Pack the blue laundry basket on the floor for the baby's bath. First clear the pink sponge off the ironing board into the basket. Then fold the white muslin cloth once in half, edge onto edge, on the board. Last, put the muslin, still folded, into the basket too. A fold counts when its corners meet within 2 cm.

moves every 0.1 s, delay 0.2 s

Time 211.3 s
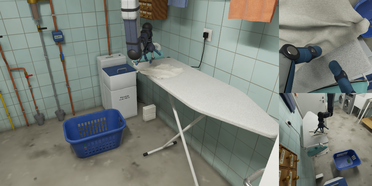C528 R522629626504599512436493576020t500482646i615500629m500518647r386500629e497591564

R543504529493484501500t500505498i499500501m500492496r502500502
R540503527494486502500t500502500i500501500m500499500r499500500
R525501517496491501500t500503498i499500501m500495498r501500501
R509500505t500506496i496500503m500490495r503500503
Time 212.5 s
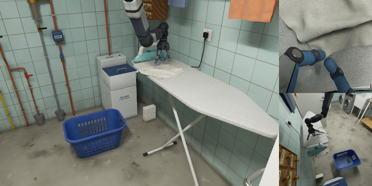C528 R546635643500600500416500554009t500487646i614500630m500511645r387500630e513580586

R502510502
R500509501
R500508501
R500505500
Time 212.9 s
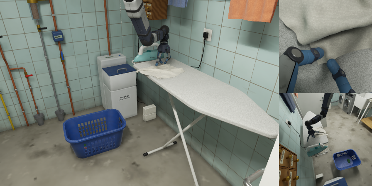C528 R547640645500600500416500554012t500486647i615500629m500514646r386500629e513579587

hold
R500501500
hold
R500501501
R499501505
R499501510500499500500m500500501
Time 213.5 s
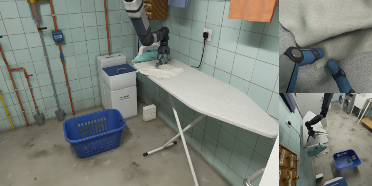C528 R547642645500600500416500554012t500486646i615500629m500514646r386500629e513579587

R498501513
R498501513500499500500m499500501
R498501513500498500500m499501501
R499501513t500500501
